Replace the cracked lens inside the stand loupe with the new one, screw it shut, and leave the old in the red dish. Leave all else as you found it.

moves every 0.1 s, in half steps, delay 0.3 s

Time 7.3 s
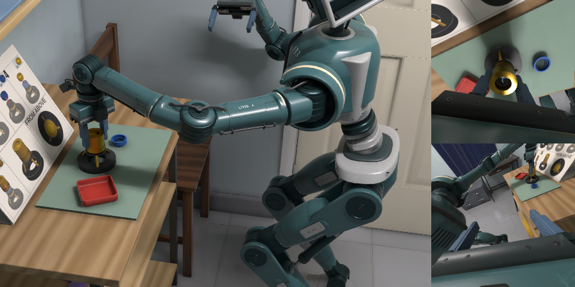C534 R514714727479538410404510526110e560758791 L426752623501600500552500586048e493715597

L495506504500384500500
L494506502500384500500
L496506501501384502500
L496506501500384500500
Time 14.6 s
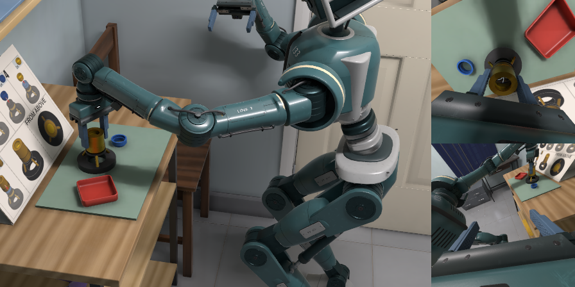C534 R514714727479538410404511526110e560758791 L425752623500600500438500422060e492719598

hold
L500498500500534500500
L501496502500570500500
L500496500500592500500
L500498500500602500500
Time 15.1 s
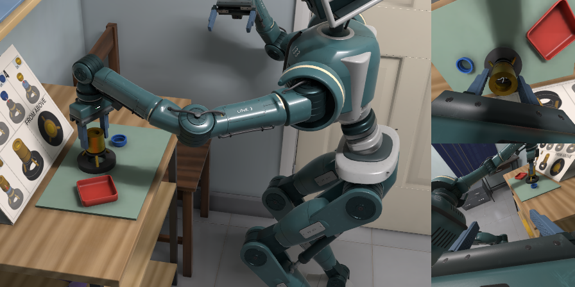C534 R514714727479538410404511526110e560758791 L425752623500600500435500424060e492718598

L500500500500608500500
L500502500500610500500
L500500500500610500500
L500500500500608500500
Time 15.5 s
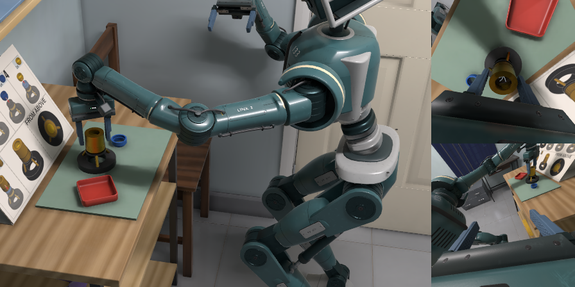C534 R514714727479538410404511526110e560758791 L425752623500600500401500483060e492717598

L500500500500608500500
L500500500500610500500
L500500500501610502500
L500500500501610502500
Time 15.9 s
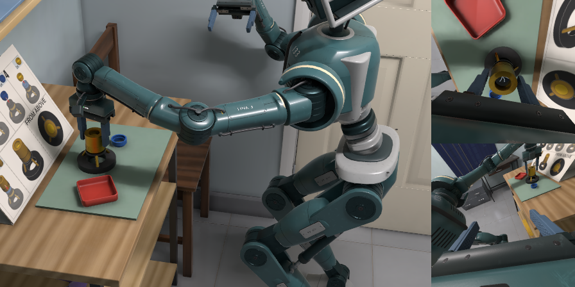C534 R514714727479538410404511526110e560758791 L425752623500600500420500561060e492716598

L500500500498608501500
L500500500498608501500
L500500500500610500500
L500500500500610500500
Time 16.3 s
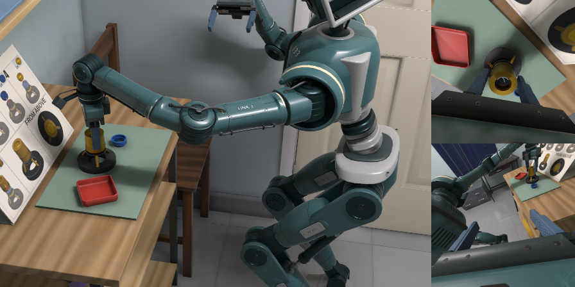C534 R514714727479538410404511526110e560758791 L425752623500600500491500600060e493716597

L500500500500610500500
L500500500500608500500
L500500500500608500500
L500500500500610500500
